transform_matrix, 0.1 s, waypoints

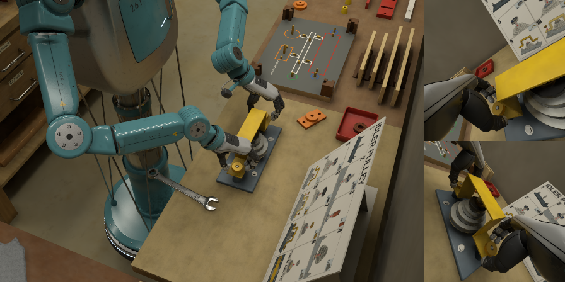R 442 -177 931, 0 1 -100, 88 47 0, 41, tips 15 19 124, 24 75 125, 7 75 125. L 445 32 931, 0 0 -100, -94 -34 0, 41, tips 15 -19 124, 24 -75 126, 6 -75 125. Base. Camera 728 -898 1899, -30 60 -74, 92 40 -4
right matrix: -0.473 0.881 0.001 0.442 0.881 0.473 0.005 -0.177 0.004 0.003 -1.000 0.931; gripper: 0.041; thumb: 0.015 0.019 0.124; index: 0.024 0.075 0.125; middle: 0.007 0.075 0.125
left matrix: 0.342 -0.940 -0.001 0.445 -0.940 -0.342 -0.003 0.032 0.003 0.002 -1.000 0.931; gripper: 0.041; thumb: 0.015 -0.019 0.124; index: 0.024 -0.075 0.126; middle: 0.006 -0.075 0.125
base: 0.000 0.000 0.000

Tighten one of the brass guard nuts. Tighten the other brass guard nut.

right matrix: -0.471 0.882 0.000 0.441 0.882 0.471 0.007 -0.178 0.006 0.003 -1.000 0.931; index: 0.023 0.075 0.125
left matrix: 0.339 -0.941 0.005 0.444 -0.941 -0.339 -0.008 0.033 0.009 -0.002 -1.000 0.931
